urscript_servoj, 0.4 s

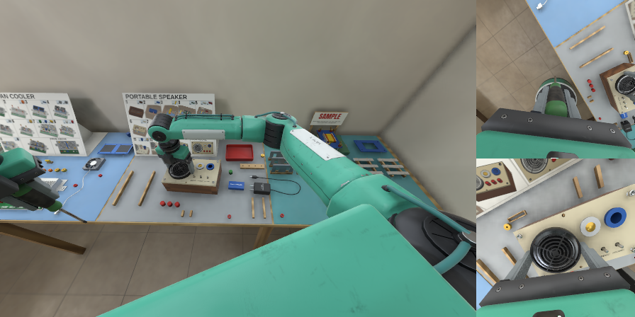R joints 76 8 -84 82 75 -92 -72, 593 60 87, 0 0 -100, -58 -82 0, 96. L joints 91 71 -74 126 98 -104 82, 446 344 272, 3 2 -100, 45 -89 -1, 29. Torso joints 627. Base. Head -20 49. Camera 129 -24 613, 62 -23 -75, -34 -94 0
servoj([1.3235, 0.1438, -1.4599, 1.4234, 1.3112, -1.6047, -1.2636]) # right
rq_move(32) # right
servoj([1.5840, 1.2433, -1.2899, 2.1924, 1.7087, -1.8086, 1.4306]) # left
rq_move(188) # left
set_torso([0.627])
set_base([0.000, 0.000, 0.0000])
set_head([-0.3506, 0.8493])

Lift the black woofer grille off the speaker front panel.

servoj([1.3270, 0.1443, -1.4563, 1.4244, 1.3144, -1.6106, -1.2640]) # right
rq_move(42) # right
servoj([1.5845, 1.2434, -1.2895, 2.1932, 1.7093, -1.8091, 1.4314]) # left
rq_move(255) # left
set_base([0.000, 0.000, 0.0002])
set_head([-0.3522, 0.8493])
